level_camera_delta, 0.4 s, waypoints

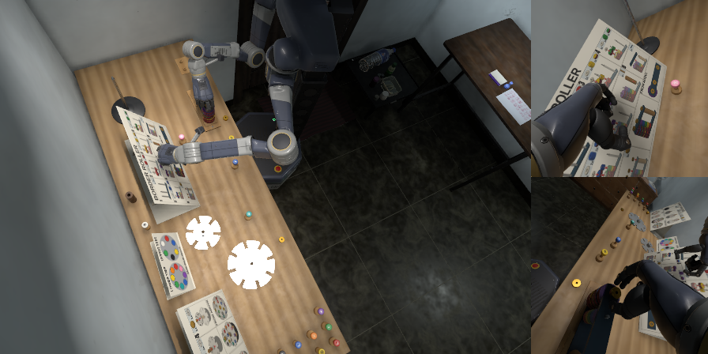R -95 1251 802, 0 100 0, 35 0 -94, 32, tips 15 23 124, 23 70 126, 7 70 126, -10 41 66, -21 39 60. L -209 1219 514, 1 100 2, 93 0 -37, 28, tips 16 -17 107, 16 -77 108, 7 -43 74, -10 -40 66, -21 -39 59. Base. Camera 1393, 12 93 35, 99 -13 0

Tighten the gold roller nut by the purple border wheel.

R499505501500464500501t500500500i500500499m500500500r500500500l500500500 L500500500500500500499t500500500i500500499m500500500r500500500l500501500 B500500500
